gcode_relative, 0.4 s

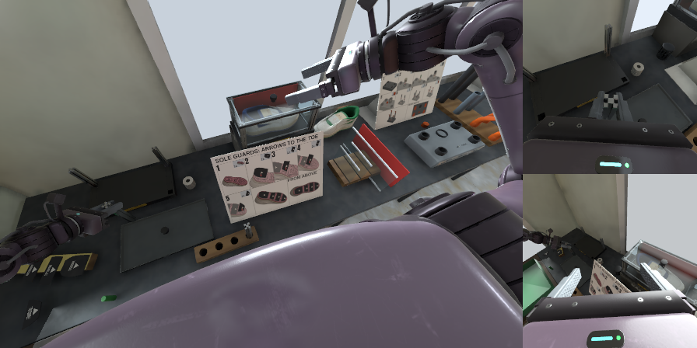R 449 -241 1378, 56 63 -54, 72 -69 -7, 110. L 512 351 1042, 63 -40 -67, -53 -85 0, 20. Base. Camera 119 -24 1624, 49 -19 -85, -35 -94 0

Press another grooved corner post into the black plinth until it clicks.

T1 G91 G1 X0.1 Y0.3 Z0.0
T2 G91 G1 X50.9 Y86.9 Z-6.3 A0.1 B0.1 C14.2 S0.3
